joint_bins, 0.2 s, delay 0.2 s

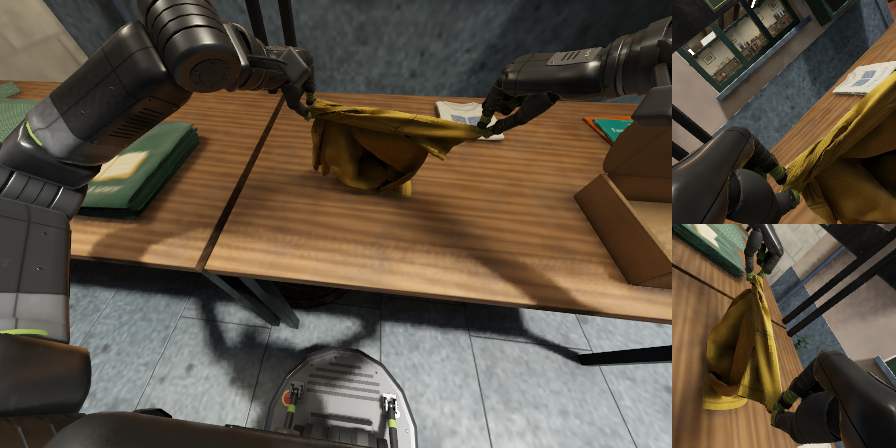R joints 100 62 -64 109 96 -61 -8, 529 -199 1024, 29 11 -95, 56 79 26, 0, tips 14 41 125, 17 52 126, 6 45 63, -11 43 56, -22 42 51. L joints 97 44 -63 113 56 -74 47, 568 112 1023, 32 -12 -94, -88 33 -35, 0, tips 16 -37 124, 16 -53 126, 6 -45 63, -10 -43 56, -22 -42 51. Torso joints 179. Base. Camera 156 9 1248, 56 8 -82, 11 -99 -2

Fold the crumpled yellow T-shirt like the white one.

113 122 140 122 123 122 125 0 128 128 128 128 128 128 128 128 128 128 128 128 128 128 128 116 123 136 123 124 126 121 0 128 128 128 128 128 128 128 128 128 128 128 128 128 128 128 144 128 128 128
